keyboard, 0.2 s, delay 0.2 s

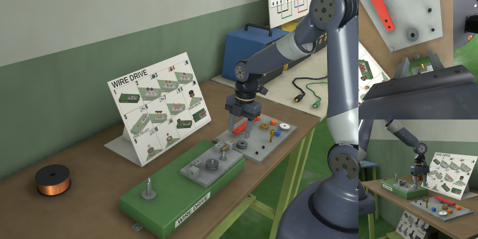R 235 617 1019, -1 100 0, 77 0 -64, 54. Base. Camera 719, 2 49 87, 100 -4 0

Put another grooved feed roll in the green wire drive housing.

> d6 f16 w10
